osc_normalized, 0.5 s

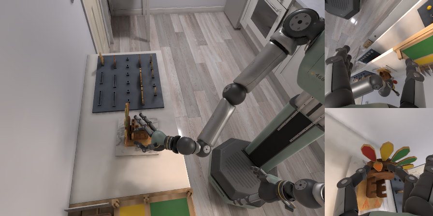R 760 -338 143, 60 -74 -30, -34 -58 74, 40, tips 0 -30 145, 23 102 129, 0 28 146, -23 102 130. L 504 85 184, 10 -41 -90, 97 24 0, 126, tips 0 76 145, 23 -74 147, 0 -74 147, -23 -74 147. Base. Camera 909 57 954, -34 -48 -81, -85 53 4

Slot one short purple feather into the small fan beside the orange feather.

[-0.383, -0.217, 0.056, 0.181, -0.060, -0.003, 0.34, 0.000, 0.000, 0.000, 0.000, 0.000, 0.000, 0.000, 0.000, 0.000, 0.000, 0.000, 0.000, -0.001, -0.001, 0.001, 0.000, 0.000, 0.000, -1.00, 0.000, 0.000, 0.000, 0.000, 0.000, 0.000, 0.000, 0.000, 0.000, 0.000, 0.000, 0.000, 0.000, 0.000, 0.000]
